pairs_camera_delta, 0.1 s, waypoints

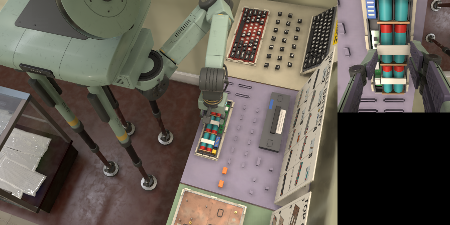R 156 20 1239, 13 47 88, -94 -23 26, 46. Camera 1991, -12 -47 -87

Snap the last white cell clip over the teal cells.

position x=+0 y=+1 z=+2 rotation rx=+0.0 ry=-0.2 rz=+0.0 grip=-9
